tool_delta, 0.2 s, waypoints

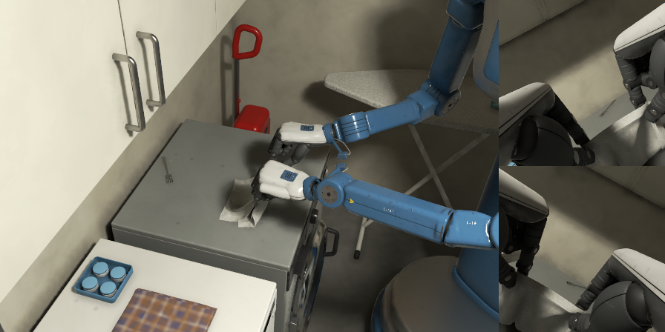R 75 1075 1292, -51 86 -3, -85 -50 19, 0, tips 21 53 178, 24 73 178, 9 64 89, -14 62 79, -31 60 72. L 36 1073 1168, -41 85 33, 78 51 -35, 0, tips 21 -53 178, 24 -74 179, 9 -64 89, -14 -61 79, -31 -60 71. Camera 2044, 0 64 77, 100 0 0

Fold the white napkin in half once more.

R499476507497499499501t503532487i506470486m500500500r499500500l501500500 L500525506503500501501t503468488i505531486m500500500r500499500l500500500
